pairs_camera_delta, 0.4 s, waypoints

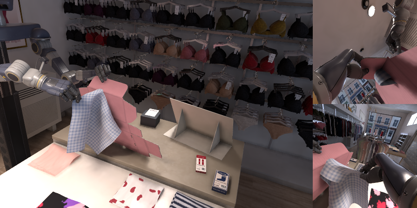R -334 -21 930, 45 63 64, 87 -12 -48, 0, tips 15 36 126, 24 50 126, 6 50 125, -10 43 56, -22 42 51. L -257 -114 1078, 42 63 -65, 9 69 72, 0, tips 15 -41 124, 22 -51 125, 6 -56 125, -10 -43 56, -22 -42 51. Base. Camera 820, 7 -91 -41

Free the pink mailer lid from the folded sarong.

R: position x=-1 y=+1 z=-2 rotation rx=-0.1 ry=+0.0 rz=+0.1 thumb thumb_x=+4 thumb_y=+35 thumb_z=-16 index index_x=-5 index_y=-18 index_z=-8 middle middle_x=-1 middle_y=-14 middle_z=-8 ring ring_x=+0 ring_y=+0 ring_z=+0 little little_x=+0 little_y=+0 little_z=+0 | L: position x=+2 y=-1 z=+2 rotation rx=-0.1 ry=-0.3 rz=+0.1 thumb thumb_x=+8 thumb_y=-27 thumb_z=-13 index index_x=-3 index_y=+18 index_z=-9 middle middle_x=-1 middle_y=+11 middle_z=-6 ring ring_x=+0 ring_y=+0 ring_z=+0 little little_x=+0 little_y=+0 little_z=+0 | base forward=+0 left=+0 turn_left=+0.0
